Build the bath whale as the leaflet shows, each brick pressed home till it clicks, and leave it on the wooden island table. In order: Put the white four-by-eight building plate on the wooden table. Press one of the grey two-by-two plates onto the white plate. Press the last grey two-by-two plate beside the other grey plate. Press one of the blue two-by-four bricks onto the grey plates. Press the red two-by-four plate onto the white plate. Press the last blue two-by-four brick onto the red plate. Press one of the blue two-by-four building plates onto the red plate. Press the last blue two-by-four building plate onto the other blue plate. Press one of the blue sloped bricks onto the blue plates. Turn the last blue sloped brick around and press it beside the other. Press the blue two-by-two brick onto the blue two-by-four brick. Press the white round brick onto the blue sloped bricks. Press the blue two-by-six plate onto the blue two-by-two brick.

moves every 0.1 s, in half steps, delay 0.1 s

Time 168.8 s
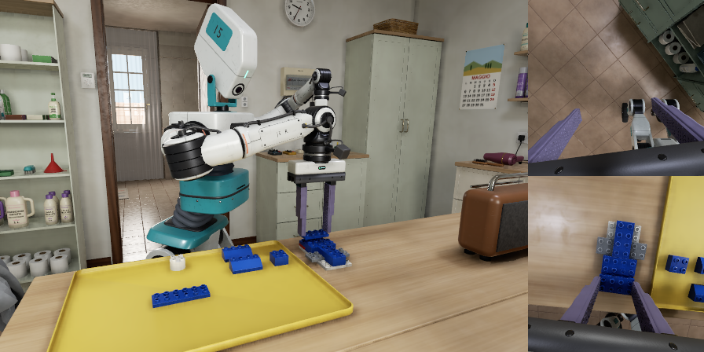C510 R530567436499600500406499466057e462518409 L555526588501600501483501401128e526489650

R499504498
R500504500
R500504500
R500504500
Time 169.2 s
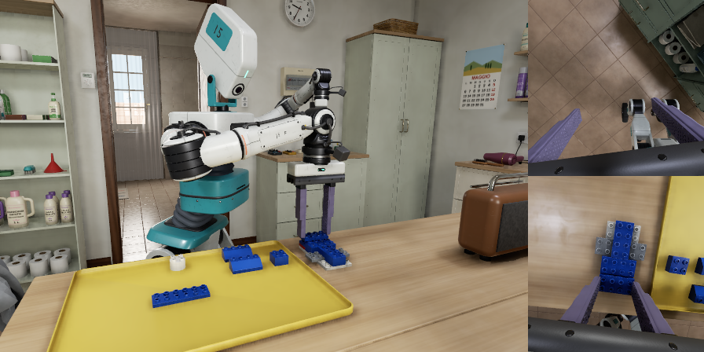C510 R530568436499600500406499466057e462518409 L555526588501600501483501401128e526489650

R500504500
hold
hold
hold
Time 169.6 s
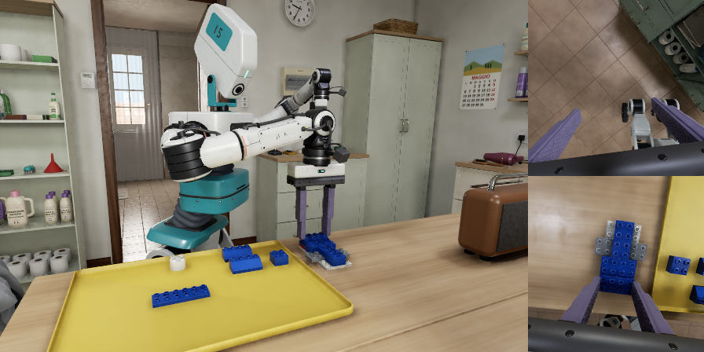C510 R530568436499600500406499466057e461518409 L555526588501600501483501401128e526489650

hold
R502500499
hold
R502500499
R502500499500502500500
hold
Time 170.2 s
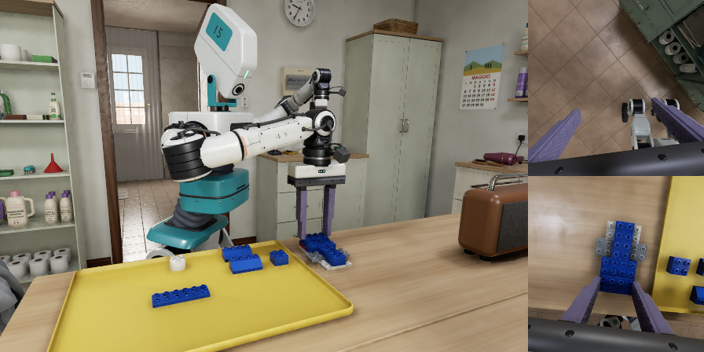C510 R530568436499600500406499466057e461518409 L555526588501600501483501401128e526489650

hold
R500502500
hold
R500502500
R498502501
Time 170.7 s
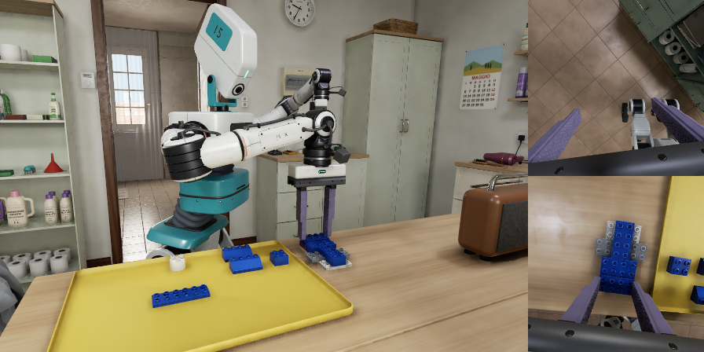C510 R530569436499600500406499467057e462519409 L555526588501600501483501401128e526489650

R498504501
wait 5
R500508500
R500514500
R500520500
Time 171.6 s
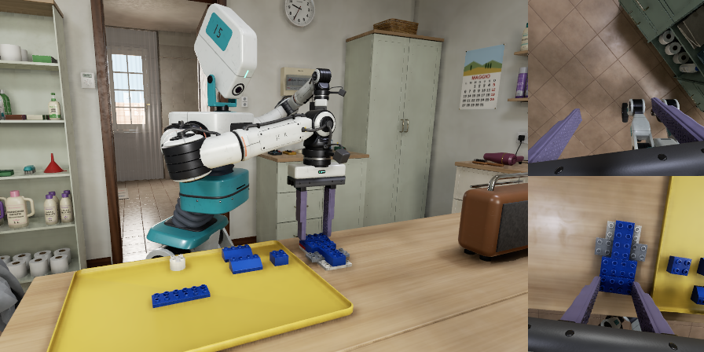C510 R530569436500600500406500467057e461519409 L555526588501600501483501401128e526489650

R500524500
R499530498
R497532500
R497530500
